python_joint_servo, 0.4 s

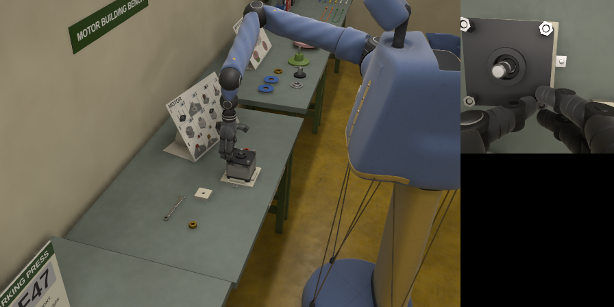R joints 100 26 -110 114 -72 2 98, 661 -45 130, 0 1 -100, 20 98 1, 0, tips 0 -12 176, 15 7 178, -15 10 178. Torso joints 753. Base. Camera 416 1676 1319, 11 -82 -56, -99 -14 0
arm.servo_j([1.752, 0.447, -1.921, 1.986, -1.256, 0.035, 1.716])
arm.gripper.move(0.000)
arm.move_thumb(0.000, -0.012, 0.176)
arm.move_index(0.015, 0.007, 0.178)
arm.move_middle(-0.015, 0.010, 0.178)
torso.move(0.753)
base.move(0.000, 0.000, 0.000)

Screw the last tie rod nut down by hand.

arm.servo_j([1.711, 0.453, -1.869, 1.981, -1.303, 0.014, 2.497])
arm.move_thumb(0.000, -0.008, 0.175)
arm.move_index(0.015, 0.006, 0.177)
arm.move_middle(-0.015, 0.008, 0.177)
torso.move(0.754)
